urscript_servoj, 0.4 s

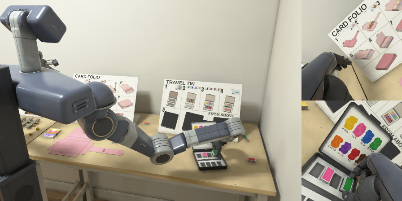R joints 28 54 27 48 21 -91 -78, 588 -440 29, 9 7 -99, 81 57 11, 17, tips 15 24 124, 15 67 125, 7 45 64, -10 42 57, -21 41 52. L joints 74 64 -40 108 54 -108 17, 427 420 238, 0 0 -100, -97 -25 0, 96, tips 15 12 123, 21 -106 124, 4 -106 125, -13 -107 122, -28 -104 102. Torso joints 530. Base. Camera -427 -725 695, 79 49 -37, 53 -85 -2
servoj([0.4841, 0.9499, 0.4695, 0.8315, 0.3725, -1.5929, -1.3700]) # right
rq_move(211) # right
set_thumb([0.015, 0.024, 0.124]) # right
set_index([0.015, 0.067, 0.125]) # right
set_middle([0.007, 0.045, 0.064]) # right
set_ring([-0.010, 0.042, 0.057]) # right
set_little([-0.021, 0.041, 0.052]) # right
servoj([1.2841, 1.1190, -0.6978, 1.8907, 0.9492, -1.8835, 0.3049]) # left
rq_move(0) # left
set_thumb([0.015, 0.012, 0.123]) # left
set_index([0.021, -0.106, 0.124]) # left
set_middle([0.004, -0.106, 0.125]) # left
set_ring([-0.013, -0.107, 0.122]) # left
set_little([-0.028, -0.104, 0.102]) # left
set_torso([0.530])
set_base([0.000, 0.000, 0.0000])

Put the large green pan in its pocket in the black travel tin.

servoj([0.4869, 0.9495, 0.4686, 0.8188, 0.3730, -1.5893, -1.3756]) # right
rq_move(251) # right
set_thumb([0.015, 0.028, 0.124]) # right
set_index([0.016, 0.062, 0.125]) # right
set_middle([0.007, 0.044, 0.066]) # right
set_ring([-0.010, 0.042, 0.059]) # right
set_little([-0.021, 0.041, 0.054]) # right
